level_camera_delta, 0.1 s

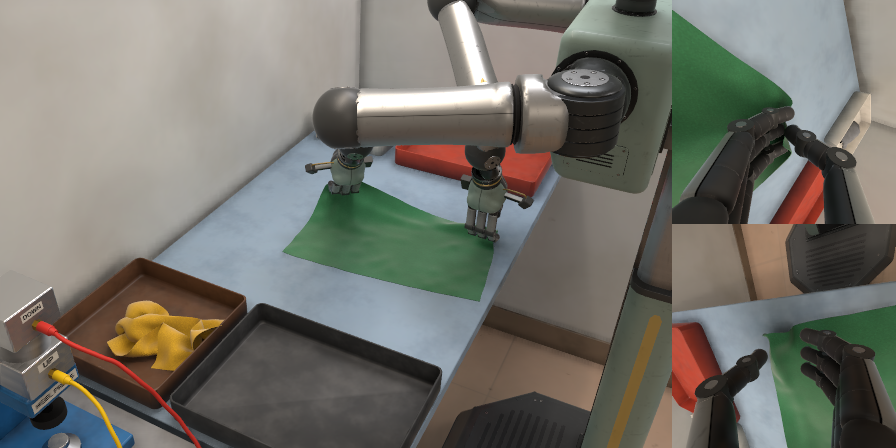R 336 852 1254, 22 92 31, -50 38 -78, 38, tips 0 -28 145, 23 27 146, 0 27 146, -23 27 146. L 12 854 1424, -12 79 60, -13 -61 78, 0, tips 0 10 143, 23 2 145, 0 -7 148, -23 0 145. Base. Camera 933, 0 56 83, 100 0 0

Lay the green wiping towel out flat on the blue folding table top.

R503473500487495508501t500500500i500500500m500500500r500500500 L500500500t500497499i500500500m500507497r500500500 B500500500
